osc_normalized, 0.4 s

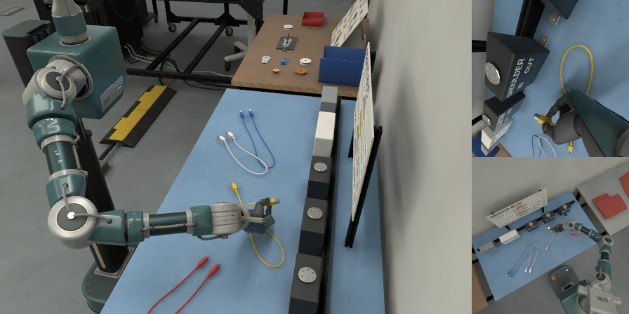R 602 -112 75, 18 98 -9, 26 -14 -96, 1, tips 17 36 124, 16 59 125, 7 45 63, -10 42 56, -22 41 51. Base. Camera 716 -843 845, -21 75 -63, 97 24 -3

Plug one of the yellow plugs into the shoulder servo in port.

[0.200, -0.081, -0.122, 0.155, 0.336, -0.290, 1.00, 0.000, 0.004, 0.001, 0.001, -0.003, -0.001, 0.000, 0.000, 0.000, 0.000, 0.000, 0.000, 0.000, 0.000, 0.000, 0.000, 0.000, 0.000]
